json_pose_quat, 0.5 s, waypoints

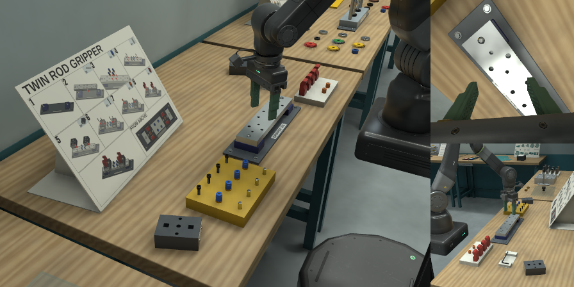R 400 231 97, 0 0 -100, 84 -54 0, 68. Base. Camera 53 1173 616, 39 -75 -53, -88 -47 1
{"arm": {"position": [0.400, 0.231, 0.097], "rotation": [0.002, 0.876, 0.481, 0.000], "gripper": 0.068}, "base": [0.000, 0.000, 0.000]}

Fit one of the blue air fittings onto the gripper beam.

{"arm": {"position": [0.384, 0.324, 0.123], "rotation": [0.000, 0.999, 0.046, 0.000]}}
